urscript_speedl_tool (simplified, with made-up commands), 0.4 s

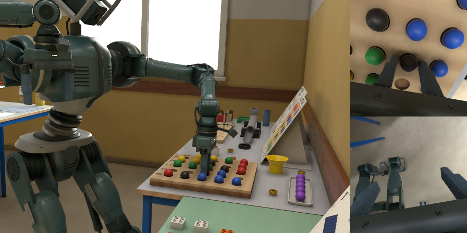R -313 129 952, 0 100 0, -59 0 -81, 110. L 115 389 1221, 0 100 0, -28 0 -96, 38. Base. Camera 431, 1 17 99, 100 -4 0

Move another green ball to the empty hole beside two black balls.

right: speedl(in_tool([0.000, 0.000, 0.000, 0.00, 0.00, 0.00]), a=5)
right: rq_move(0)
left: speedl(in_tool([0.001, -0.058, -0.069, 0.00, 0.00, 0.00]), a=5)
left: rq_move(154)
set_base([0.000, 0.000, 0.000])
